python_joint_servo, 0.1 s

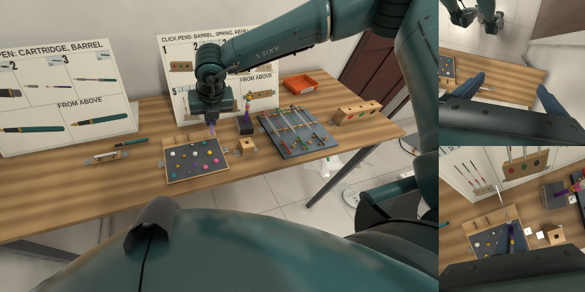R joints 112 26 -122 102 -91 62 83, 499 -109 104, 27 -4 -96, -13 -99 0, 9. L joints 8 113 13 120 121 -95 33, 311 365 288, 0 0 -100, 0 100 0, 110. Torso joints 354. Base. Head -16 51. Camera 103 -21 477, 61 -18 -77, -28 -96 0
right.servo_j([1.951, 0.447, -2.133, 1.785, -1.593, 1.081, 1.444])
right.gripper.move(0.009)
left.servo_j([0.140, 1.975, 0.226, 2.103, 2.106, -1.666, 0.576])
left.gripper.move(0.110)
torso.move(0.354)
base.move(0.000, 0.000, 0.000)
head.move(-0.281, 0.884)

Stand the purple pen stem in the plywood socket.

right.servo_j([1.997, 0.617, -2.179, 1.989, -1.837, 0.933, 1.267])
right.gripper.move(0.000)
